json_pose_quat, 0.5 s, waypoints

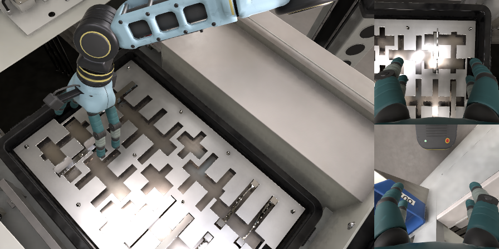R 348 2 224, 0 0 -100, 0 100 0, 112, tips 19 -66 131, 19 66 131, -19 66 131, -19 -66 131. L 657 469 140, 29 29 -91, 71 -70 0, 112, tips 19 66 131, 19 -66 131, -19 -66 131, -19 66 131. Camera 487 736 713, -5 -43 -90, -100 2 4
{"right": {"position": [0.348, 0.002, 0.224], "rotation": [0.001, 0.000, -1.000, 0.001], "gripper": 0.112, "thumb": [0.019, -0.066, 0.131], "index": [0.019, 0.066, 0.131], "middle": [-0.019, 0.066, 0.131], "ring": [-0.019, -0.066, 0.131]}, "left": {"position": [0.657, 0.469, 0.140], "rotation": [0.079, -0.903, -0.378, -0.191], "gripper": 0.112, "thumb": [0.019, 0.066, 0.131], "index": [0.019, -0.066, 0.131], "middle": [-0.019, -0.066, 0.131], "ring": [-0.019, 0.066, 0.131]}}

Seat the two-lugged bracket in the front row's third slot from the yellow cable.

{"right": {"position": [0.348, 0.002, 0.222], "rotation": [0.001, 0.000, -1.000, 0.000]}, "left": {"position": [0.657, 0.470, 0.138], "rotation": [0.079, -0.902, -0.378, -0.191]}}
